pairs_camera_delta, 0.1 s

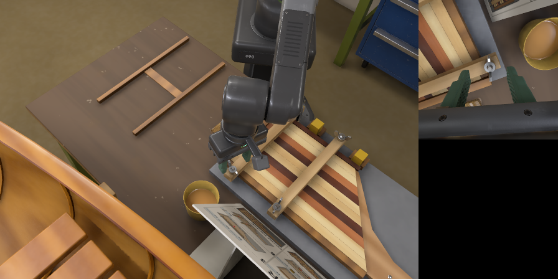R 56 49 846, -1 52 85, -88 40 -26, 50. Base. Camera 846, 2 -53 -85

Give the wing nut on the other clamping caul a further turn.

position x=-2 y=+9 z=+12 rotation rx=+0.0 ry=+0.0 rz=+0.1 | base forward=+0 left=+0 turn_left=+0.0
